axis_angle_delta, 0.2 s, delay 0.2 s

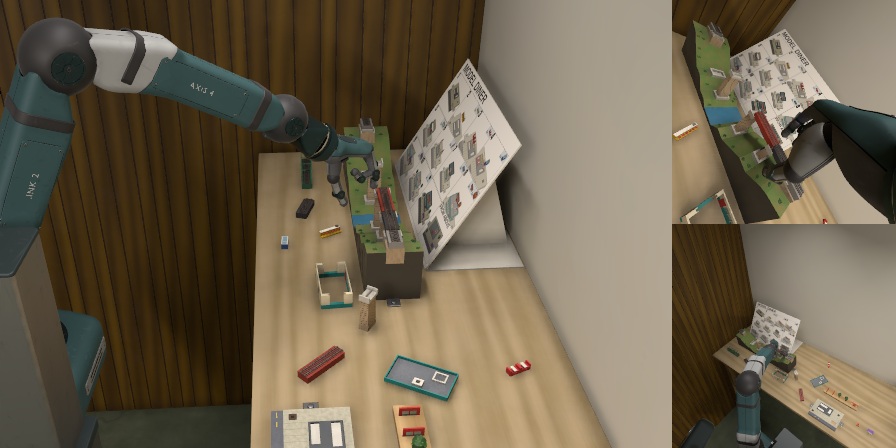R 379 -515 176, 6 -20 -98, 55 -81 20, 34, tips 15 13 124, 15 80 125, 7 44 74. Base. Camera -818 -454 867, 84 -2 -54, -1 -100 1

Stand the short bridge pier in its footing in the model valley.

position: -7.5 1.3 -0.1; rotation: -0.28 0.80 0.52 17.3; gripper: 3.4; thumb: 0.0 0.0 0.0; index: 0.0 0.0 0.0; middle: 0.0 0.0 0.0
base: 0.0 0.0 0.0
